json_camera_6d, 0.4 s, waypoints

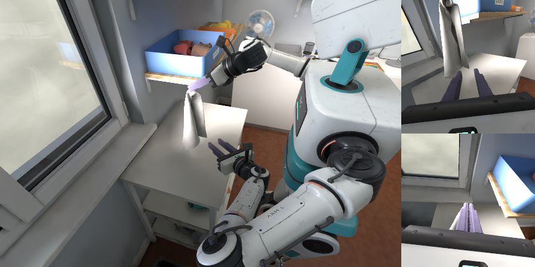R -30 -176 745, -72 20 67, 45 -60 66, 3. L 62 43 818, -45 -38 81, 88 -33 34, 36. Base. Camera 1545, -2 -75 -66
{"right": {"position": [-0.030, -0.176, 0.745], "rotation": [-0.534, -0.773, -0.342, 0.449, -0.603, 0.659], "gripper": 0.003}, "left": {"position": [0.062, 0.043, 0.818], "rotation": [-0.139, -0.867, -0.479, 0.883, -0.328, 0.337], "gripper": 0.036}, "base": [0.000, 0.000, 0.000]}

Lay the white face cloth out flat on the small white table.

{"right": {"position": [-0.030, -0.176, 0.745], "rotation": [-0.534, -0.774, -0.342, 0.451, -0.602, 0.659], "gripper": 0.000}, "left": {"position": [0.036, 0.030, 0.846], "rotation": [-0.141, -0.865, -0.481, 0.876, -0.336, 0.347], "gripper": 0.034}, "base": [0.000, 0.000, 0.000]}
